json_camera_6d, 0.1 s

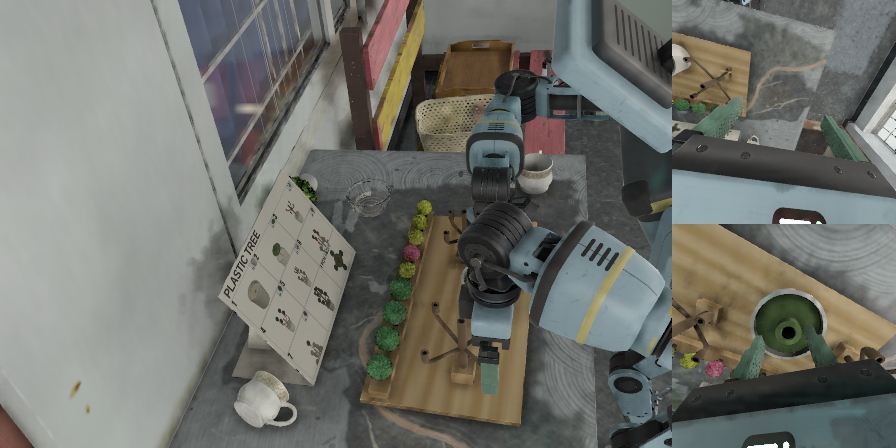R 329 81 1425, 14 76 63, 38 55 -74, 56. L 221 177 930, 14 76 64, -27 65 -71, 110. Base. Camera 1164, -14 -76 -63
{"right": {"position": [0.329, 0.081, 1.425], "rotation": [0.912, -0.348, 0.215, 0.384, 0.547, -0.744], "gripper": 0.056}, "left": {"position": [0.221, 0.177, 0.930], "rotation": [0.953, 0.067, -0.296, -0.267, 0.650, -0.712], "gripper": 0.110}, "base": [0.000, 0.000, 0.000]}

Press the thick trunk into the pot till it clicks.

{"right": {"position": [0.331, 0.043, 1.433], "rotation": [0.952, -0.279, 0.123, 0.270, 0.586, -0.764], "gripper": 0.056}, "left": {"position": [0.221, 0.176, 0.931], "rotation": [0.953, 0.067, -0.296, -0.267, 0.649, -0.712], "gripper": 0.110}, "base": [0.000, 0.000, 0.000]}
